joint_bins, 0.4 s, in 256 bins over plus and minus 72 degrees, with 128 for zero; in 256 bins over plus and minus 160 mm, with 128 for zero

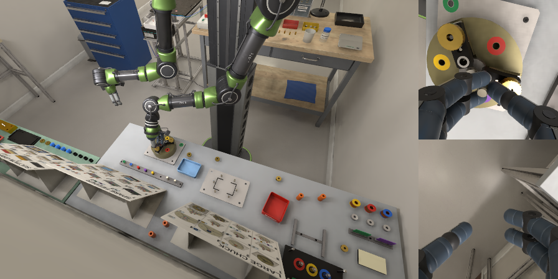R joints 51 1 92 -39 -85 -101, 276 -579 963, -1 0 -100, 64 77 0, 34, tips 0 -26 146, 12 25 147, -12 25 146. L joints -55 14 75 -34 -76 -104, 401 -156 952, -6 -4 -100, 96 26 -7, 0, tips 0 7 144, 12 -7 146, -12 -8 147. Torso joints 838. Base. Camera 762 405 1808, -48 -32 -81, -50 86 -4

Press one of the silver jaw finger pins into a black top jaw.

128 128 128 128 128 128 69 128 128 128 128 128 128 128 128 128 128 128 127 128 129 128 0 128 128 128 128 128 128 128 128 128 128 128 128 128
